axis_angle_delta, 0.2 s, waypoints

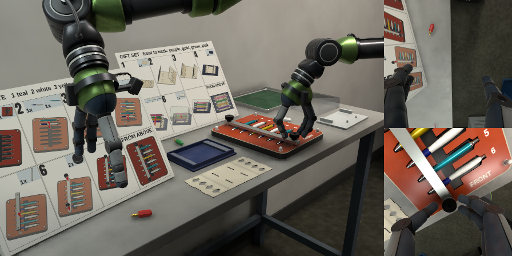R 333 222 62, 2 -5 -100, -33 -94 4, 37, tips 0 -27 146, 12 27 146, -12 26 147. L 224 843 186, -1 0 -100, -100 2 1, 126, tips 0 75 145, 12 -74 147, -12 -74 147. Base. Camera -320 1050 449, 76 -55 -34, -58 -81 -1

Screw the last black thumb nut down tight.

right rotation: -0.01 0.05 1.00 16.5; gripper: 3.7; thumb: 0.0 0.0 0.0; index: 0.0 0.1 0.0; middle: 0.0 0.0 0.0
left position: 0.0 0.0 0.0; rotation: -0.22 -0.48 -0.85 0.8
base: 0.1 0.0 0.0
